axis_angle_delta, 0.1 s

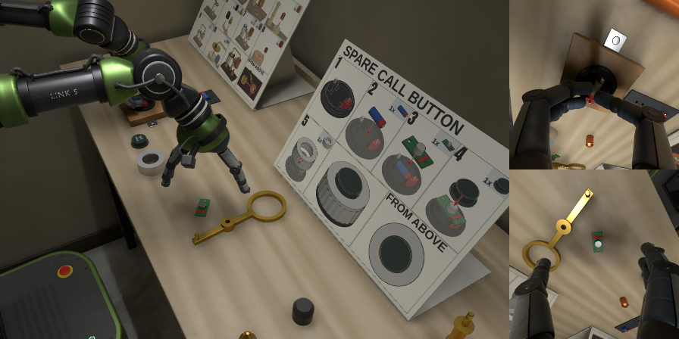R 457 -336 73, -2 2 -100, -75 66 3, 126, tips 0 -75 146, 12 74 147, -12 74 147. L 476 28 33, 0 -9 -100, 96 26 -2, 5, tips 0 8 129, 12 -10 130, -12 -18 131. Base. Camera 202 -907 683, 39 62 -68, 84 -54 0

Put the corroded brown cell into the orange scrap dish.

right position: 0.0 0.0 0.0; thumb: 0.0 0.0 0.0; index: 0.0 0.0 0.0; middle: 0.0 0.0 0.0
left position: 0.1 -0.1 0.2; rotation: 0.04 0.26 0.97 0.1; gripper: 0.0; thumb: 0.0 -0.4 -0.2; index: 0.0 0.5 -0.3; middle: 0.0 0.3 -0.1
base: 0.0 0.0 0.0
